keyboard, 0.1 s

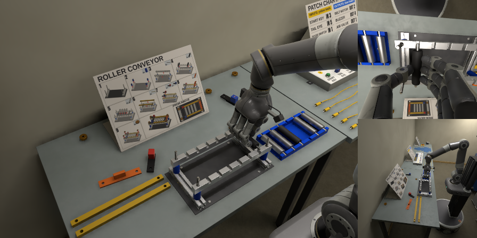R 225 704 692, -5 100 -2, -84 -6 -54, 17, tips 0 -22 175, 30 18 178, 0 18 178, -30 18 178. Base. Camera 1635, -1 67 74, 100 1 0

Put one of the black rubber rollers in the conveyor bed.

> f2 e1 x15
